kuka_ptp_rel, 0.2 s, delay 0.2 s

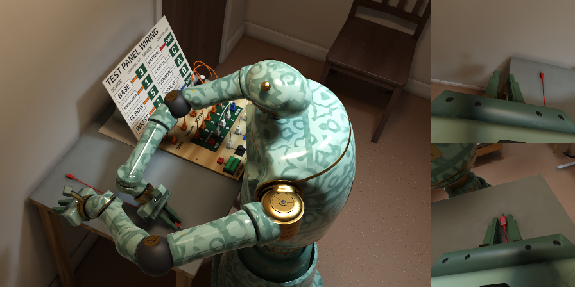R joints 77 6 -97 68 150 -93 104, 358 59 15, -73 33 -60, 41 91 0, 19. L joints 99 26 -115 85 32 -38 -86, 704 83 104, 76 -32 -57, -40 -91 -2, 19. Torso joints 227. Base. Camera 337 930 1433, -5 -65 -76, -100 -2 9

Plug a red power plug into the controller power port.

R: GRIP(0.0)
